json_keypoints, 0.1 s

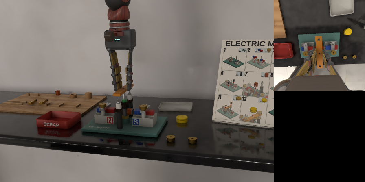R 440 -484 148, 0 0 -100, -28 -96 0, 23. Camera -516 -565 376, 97 4 -26, 3 -100 -5
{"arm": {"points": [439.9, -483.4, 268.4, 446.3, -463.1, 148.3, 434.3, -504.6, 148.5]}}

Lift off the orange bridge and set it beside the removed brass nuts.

{"arm": {"points": [428.3, -505.5, 281.2, 433.9, -487.2, 161.1, 423.2, -524.2, 161.2]}}
